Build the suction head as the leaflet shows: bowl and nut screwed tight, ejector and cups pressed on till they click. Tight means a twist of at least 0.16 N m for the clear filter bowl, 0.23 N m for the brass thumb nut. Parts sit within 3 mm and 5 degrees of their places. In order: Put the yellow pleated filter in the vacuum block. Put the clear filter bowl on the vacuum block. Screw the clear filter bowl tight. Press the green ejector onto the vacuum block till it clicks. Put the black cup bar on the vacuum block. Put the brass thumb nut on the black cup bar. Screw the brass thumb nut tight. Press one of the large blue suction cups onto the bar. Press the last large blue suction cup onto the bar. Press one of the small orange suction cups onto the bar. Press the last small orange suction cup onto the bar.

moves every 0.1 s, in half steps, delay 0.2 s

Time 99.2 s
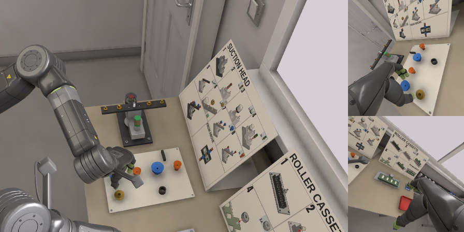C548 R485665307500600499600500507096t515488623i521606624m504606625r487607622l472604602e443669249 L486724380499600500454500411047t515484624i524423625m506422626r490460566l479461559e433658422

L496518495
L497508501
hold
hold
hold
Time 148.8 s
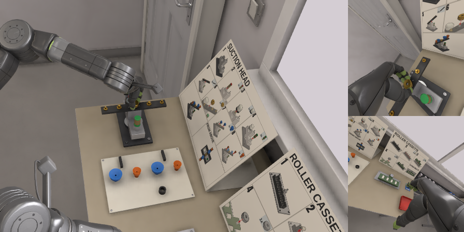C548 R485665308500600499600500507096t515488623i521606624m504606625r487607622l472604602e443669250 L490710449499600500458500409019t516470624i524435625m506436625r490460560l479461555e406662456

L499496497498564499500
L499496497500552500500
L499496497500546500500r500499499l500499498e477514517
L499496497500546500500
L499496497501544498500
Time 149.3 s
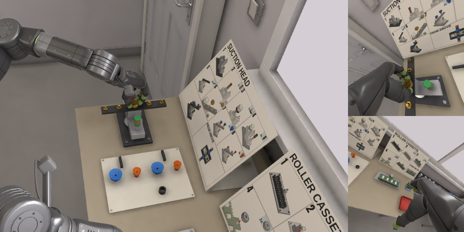C548 R485665308500600499600500507096t515488623i521606624m504606625r487607622l472604602e443669250 L490710449499600500418499442020t516471624i524436625m506436625r490459557l479460553e396669464

L499496497498544499500r499499499
L499496497498544499500
L499496497500546500500
L498496496500546500500
L498496496500546500500e498510503
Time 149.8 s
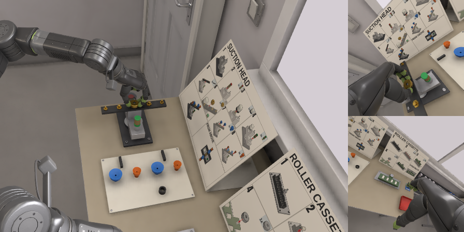C548 R485665308500600499600500507096t515488623i521606624m504606625r487607622l472604602e443669250 L491710450500600500402500481020t516471624i524436625m506436625r490458556l478459551e392674468

L498496496500546500500
L499496495500546500500
L499496495498546499500
L499496495498544499500
L500496493500534500500t498468486m499514494r500499500
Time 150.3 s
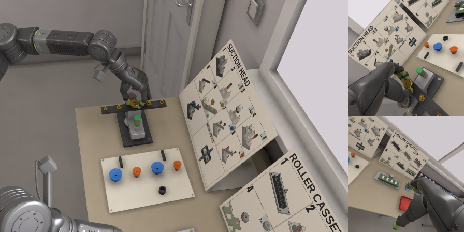C548 R485665308500600499600500507096t515488623i521606624m504606625r487607622l472604602e443669250 L491710450499600500403499523019t518471624i524436625m506437625r490458556l478459551e393677468

L498496492500522500500e510494494
L497496494500518500500t495468486
L497496494500516500500
L499496495500516500500
L499496495500516500500t494469486
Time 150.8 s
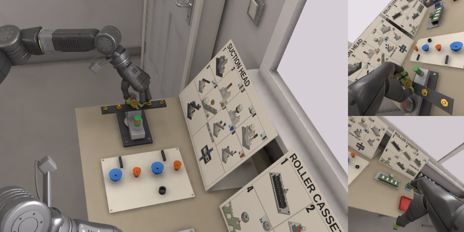C548 R485665308500600499600500507096t515488623i521606624m504606625r487607622l472604602e443669250 L491710450500600500412500547019t520471624i524435625m505438625r490457556l478459551e395677467

L499496495502518501500
L499496497500498500500t493469486
hold
Lt492468487m501511495
hold
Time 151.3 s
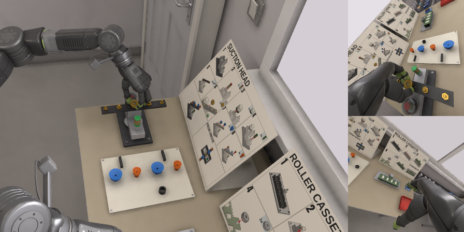C548 R485665308500600499600500507096t515488623i521606624m504606625r487607622l472604602e443669250 L491710450501600500414501551019t519471624i524435625m505439625r490457556l478459551e396677467

hold
L498498496t496476491i499511496m500509496
Lt497491498i500504499m500503499
Lt500501500i500499500m500499500
L498496496i499499500m500499500
L498482496t499501500i499498500m500498500
L497468494t499501500i500498500m500498500
L493470468500498500500t498505499i500494500m500493499r500501501l500501501
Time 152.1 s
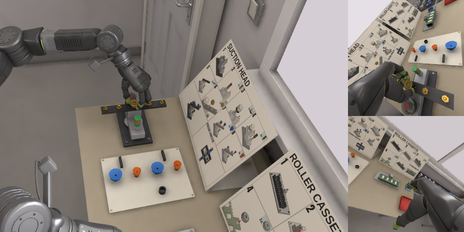C548 R486665308500600499600500507096t515488623i521606624m504606625r487607622l472604602e443669250 L492707450500600500414501551024t520474625i523433625m505436625r490457556l478459551e396677467

L487484442t497510500i500489500m500488500r500502504l501502503
L485500422502498501500t497514500i500485500m501484500r500501503l501502505e491490499
L483512414502496501500t497511500i500489500r500501507e497488498
L484520412t498506500i500495500m501493500r500501505
L484526415500498500500r500501505l500500502
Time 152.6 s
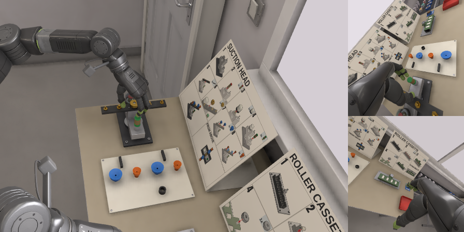C548 R485665308500600499600500507096t515488623i521606624m504606625r487607622l472604602e443669250 L488707432500600501413500549054t516488624i524418625m506419625r490459562l479461556e395674467

L483526417r500500502l500500502
L483522417498498499500r500500502
L483522417500496500500l500500502e517482487
L483526417
L484526415500498500500
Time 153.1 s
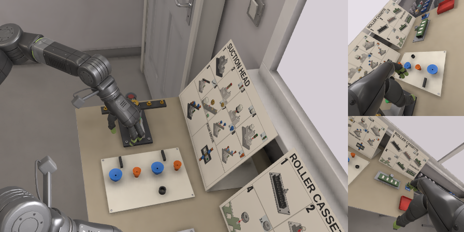C548 R485665308500600499600500507096t515488623i521606624m504606625r487607622l472604602e443669250 L485714412500600500412500547056t515489624i524418625m506418625r490460566l478461558e398673465

L486528420l501500501
L488530436500498500500
L490532457500496500500
L495528476e512494491
L498518492e506500497
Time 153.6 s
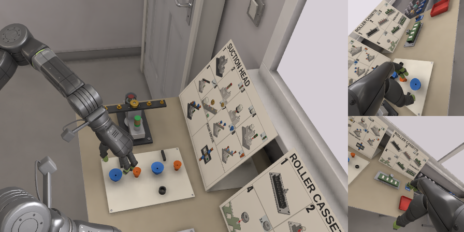C548 R485665308500600499600500507096t515488623i521606624m504606625r487607622l472604602e443669250 L482722394499600501411499545056t515489624i524418625m506418625r490460566l479461559e405670460

L498506499e503502499
L497502501
hold
hold
hold
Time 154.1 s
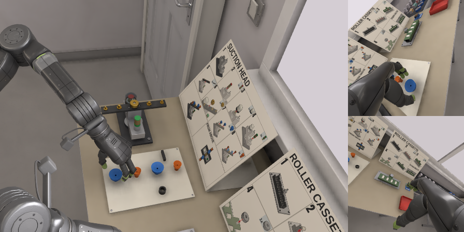C548 R485665308500600499600500507096t515488623i521606624m504606625r487607622l472604602e443669250 L482725393500600501411499545056t515489624i524418625m506418625r490460566l479461560e405670460

hold
L500496500
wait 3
L499510497t500495500i500505500m500505500
L499524497
L499526497t500495500i500505500m500505500
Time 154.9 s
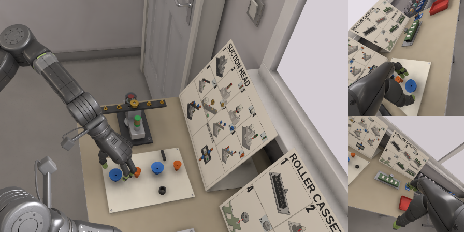C548 R485665308500600499600500507096t515488623i521606624m504606625r487607622l472604602e443669250 L482727393500600501411499545052t515487624i524420625m506420625r490460566l479461560e406670460

L498520499t500496500i500505500m500505500
Lt500496500i500505500m500505500
Lt499496500i500505500m500505500
Lt499496500i500505500m500505500
L498498499t500496500i500504500m500505500
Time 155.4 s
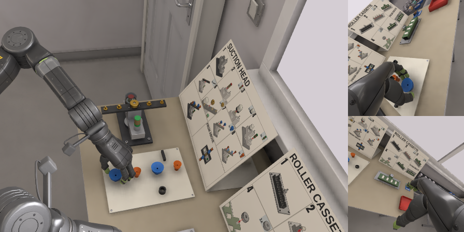C548 R485665308500600499600500507096t515488623i521606624m504606625r487607622l472604602e443669250 L482730393500600501411499545039t515481624i523427625m506427625r490460566l479461560e406672460

Lt500496500i500504500m500505500
Lt500496500i500504500m500505500
Lt500495500i500504500m500505500
L498496499t500500499i500505500m500499500
L498486499t500495499i500501500m500502499
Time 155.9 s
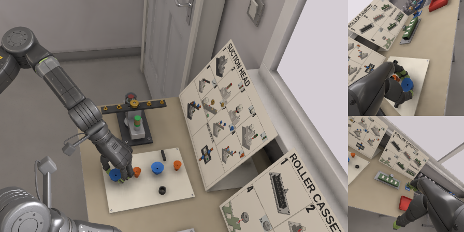C548 R485665308500600499600500507096t515488623i521606624m504606625r487607622l472604602e443669250 L482730393500600501411499545029t515477625i524433626m506433626r490460566l479461560e406672460

L496474502t501490498i499503499m500504498r500500497l500500498
L497466521t501486497i499505498m500506498
L497462545499500497500t501490498i499505498m500505498r500500497l501500497
L498456564r500500497l501499497e463504520
L497456574501498498500r500500497
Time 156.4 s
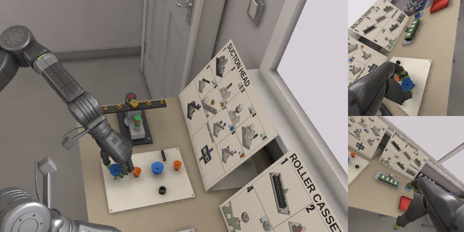C548 R485665308500600499600500507096t515488623i521606624m504606625r487607622l472604602e443669250 L482724398500600500411500545027t515475624i524433625m507433625r490460564l479461557e403672462

L495456573502498497500r500500497l500500498
L495456573r500500497l500500498
L492456574501500498500
L491456576501500498500r500499497l500499498
L493458577e471506511
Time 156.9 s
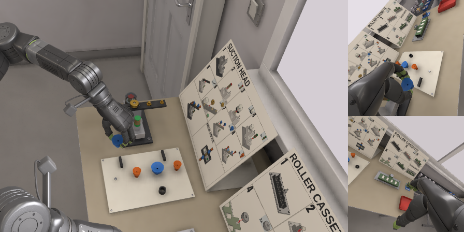C548 R485665308500600499600500507096t515488623i521606624m504606625r487607622l472604602e443669250 L481713418503600501410502544026t515475624i523433625m507434625r490460559l479460554e392675468

L496460579501498498500e477502508
L496460579502498497500r500499499l500499499e483504506
L496462576e486500504
L495474562e489502503
L495486545503500499500r499499499l500499499
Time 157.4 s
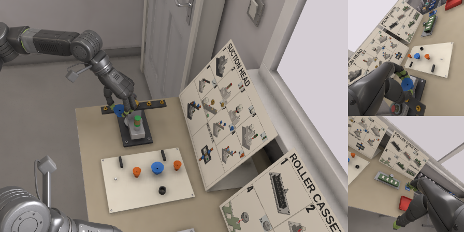C548 R485665308500600499600500507096t515488623i521606624m504606625r487607622l472604602e443669250 L480703440505600501410504543026t515475624i523433625m507434625r490459557l478459552e385677471

L493502524
L494510506501498498500
L497508498
hold
hold
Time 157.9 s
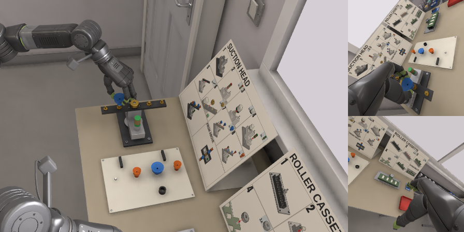C548 R485665308500600499600500507096t515488623i521606624m504606625r487607622l472604602e443669250 L479703447506600502410504542026t515475624i523433625m507434625r490458556l478458551e383679472

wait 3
L495498497
L493500496
L495504497
L497506498
L499506497
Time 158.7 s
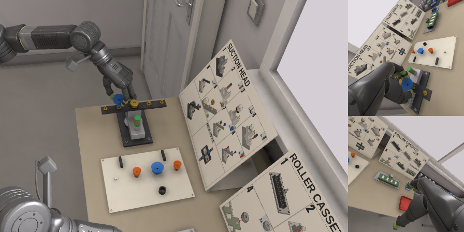C548 R485665308500600499600500507096t515488623i521606624m504606625r487607622l472604602e443669250 L479704446506600502410505542026t515475624i523433625m507434625r490458556l478458551e382679472

L499506497
L499504497
L497504498
L498506496
L498504496
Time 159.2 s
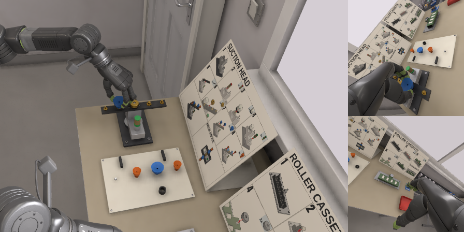C548 R485665308500600499600500507096t515488623i521606624m504606625r487607622l472604602e443669250 L479706446506600502410505542026t515475624i523433625m507434625r490458556l478458551e382680472

L497498498t501488498i500506499m499506499r500499500
L497494501t501487497i499507499
L497492501t501486497m500507498
Lt501487497i499508498
hold
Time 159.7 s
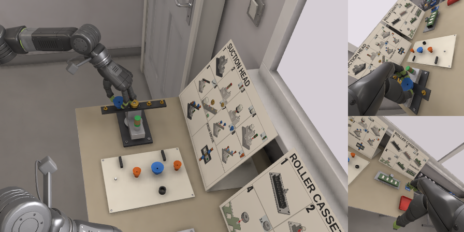C548 R486665308500600499600500507096t515488623i521606624m504606625r487607622l472604602e443669250 L479706446506600502410504543026t515474624i524433625m506434625r490457556l478458551e382680472

hold
L497496498t500493499i499504499m500503499
Lt499500500i499500500m499500500
L497498498t500501500i500499500m500499500
L497498498t500502500i500499500m500498500
Lt500502500i500498500m500498500
L497494498t500503500i500498500m500497500
L498482496t500508500i500491500m500490500r500502503l501502502
L501466494t500512500i499485499m500484499r500503504l500501502
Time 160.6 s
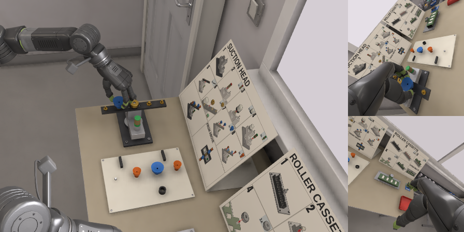C548 R485665308500600499600500507096t515488623i521606624m504606625r487607622l472604602e443669250 L479706447506600502410504542031t515477624i524430626m506431625r490457556l478458551e382681472

L511454481i499486499m500485499r500502507l500501504
L523454465501500503500i500495500m500493500l500501503
L536474442m500501500r500501503l501503504
L548500424499498502500i500503500r500500502l501502503e550466473
L556522419499498502500i500502500r500500502l501500504e555468469
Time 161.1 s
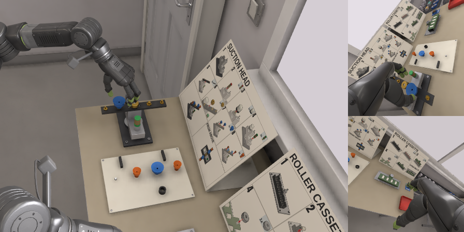C548 R485665308500600499600500507096t515488623i521606624m504606625r487607622l472604602e443669250 L482697442505600502410503542059t515488624i523415625m506414625r490460563l478460555e389674469

L558534423499498502500
L558540427r500500502l500500502
L554544430499498502500r500500501
L550548429
L548550433500498500500e557500461
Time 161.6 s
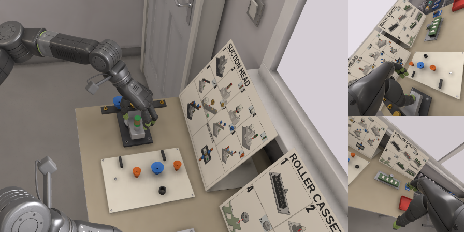C548 R485665308500600499600500507096t515488623i521606624m504606625r487607622l472604602e443669250 L498705421502600501409502541056t515489624i524418625m506417625r490460566l479461560e406669460

L547552435e556502458
L542548443499498502500e553508459
L532544456e542510467
L523536472
L511526485
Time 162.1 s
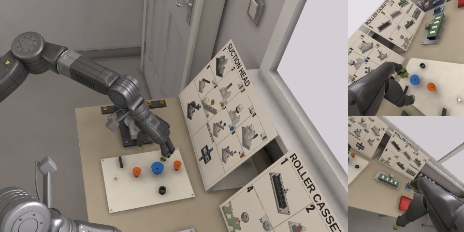C548 R486665308500600499600500507096t515488623i521606624m504606625r487607622l472604602e443669250 L511721403500600501408499540056t515489624i524418625m506417625r490460566l478461560e420670449

L501516494
L497506498
hold
L498498499
hold
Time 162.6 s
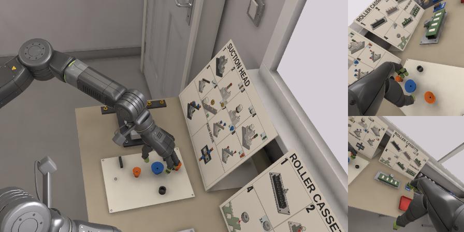C548 R485665308500600499600500507096t515488623i521606624m504606625r487607622l472604602e443669250 L513725401500600501408500540056t515489624i524418625m506417625r490460566l478461560e422671448

L498500499t500497500i500503500m500502500
L498510499t500495500i500505500m500505500
L499522502i500505500
L499524502499500502500t500496500i500505500m500505500
L497516501t500496500i500505500m500504500
L497506501t500496500i500505500m500504500
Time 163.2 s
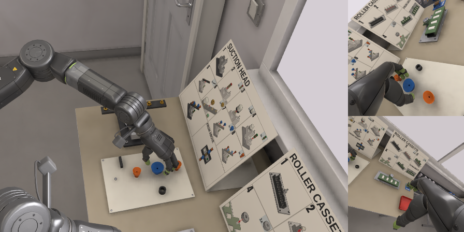C548 R485665308500600499600500507096t515488623i521606624m504606625r487607622l472604602e443669250 L513730402499600500408499540045t515484624i524424625m506423625r490460566l478461560e422673448

Lt500496500i500505500m500504500
Lt500496500i500505500m500504500
Lt500496500i500505500m500504500
Lt500496500i500505500m500504500
Lt500496500i500501500m500504500
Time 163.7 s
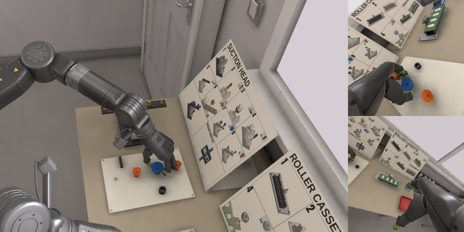C548 R485665308500600499600500507096t515488623i521606624m504606625r487607622l472604602e443669250 L513731402499600500408499540034t515479624i524431626m506429625r490460566l478461560e422674448

Lt499495500m500504500
L498496499t499500500m500504501
L498486499t500498499i500503499m500501499
L496474502t501492498i499506498m500503498r500500498l501499498
L493460517501496498500t501487497i499508499m500504498r500500497
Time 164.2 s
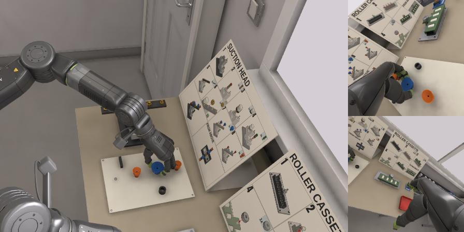C548 R485665308500600499600500507096t515488623i521606624m504606625r487607622l472604602e443669250 L513729402499600500408499540029t515476624i524432625m506432625r490460566l478461560e422674448

L489452535501492498500i499507499l501500497e480482511
L485450554499492497500m500504499r500500497l501500497e470482520
L485454567501492498500i499507498r500500497
L485454574502492497500r500500497l500500498
L485452574501492498500r500500497l500500498
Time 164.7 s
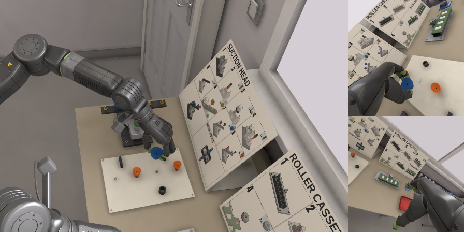C548 R485665308500600499600500507096t515488623i521606624m504606625r487607622l472604602e443669250 L511718413501600501406501534026t515474624i524433626m506433625r490460562l479461556e416670453

L484454572501492498500
L484456572501492498500t502489497r500499497l500499498e472494516
L482460572504492498500
L478462575504492498500
L479464573501492498500t502489498r500499499l500499498
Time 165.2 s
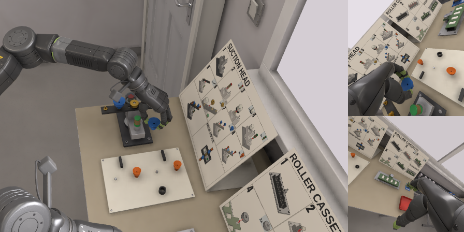C548 R485665308500600499600500507096t515488623i521606624m504606625r487607622l472604602e443669250 L507707434503600502404503527026t515474624i524433625m506433625r490460558l479460553e407669459

L482468572501492498500
L484478560501492498500
L489490544503492499500m500504498r500499499l500499499e485498505
L493502524
L499508506
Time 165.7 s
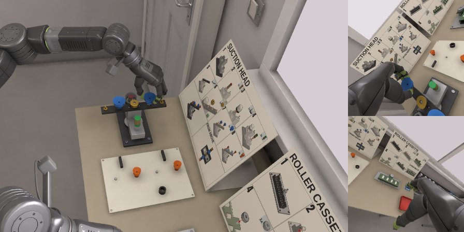C548 R485665308500600499600500507096t515488623i521606624m504606625r487607622l472604602e443669250 L502701452505600503402504520026t515474624i524433625m506433625r490459557l478459551e401670463

Lm500504499r499499499
hold
hold
hold
Lt501488497i499508498
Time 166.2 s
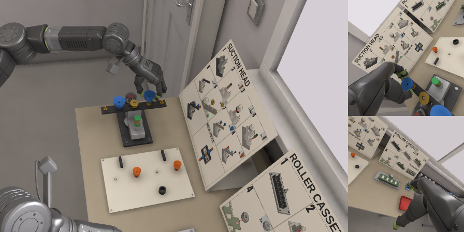C548 R485665308500600499600500507096t515488623i521606624m504606625r487607622l472604602e443669250 L503703453505600504402504519026t516474624i524433625m506433625r490457556l478458550e401671463

Lm500505498
Lt501487497
Lt502487497
L497498498
L498498499
L500498500
L501502498
L499506497
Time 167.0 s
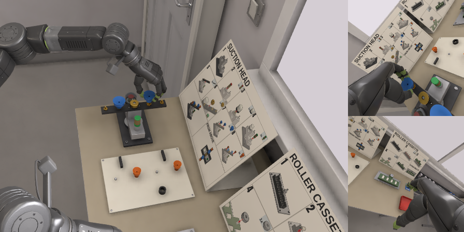C548 R485665308500600499600500507096t515488623i521606624m504606625r487607622l472604602e443669250 L503703453505600504402504519026t516474624i524433625m506434624r490457556l478458550e401671463

L498506499
L498506499
L498508499
L498508499
L498506499
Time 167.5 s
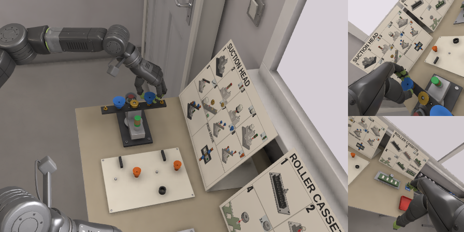C548 R485665308500600499600500507096t515488623i521606624m504606625r487607622l472604602e443669250 L503706453504600504402504519026t516474624i524433625m506434624r490457556l478458550e401672463

L498506499
L497502498500500500500
L497498498
L498496499
L499494497
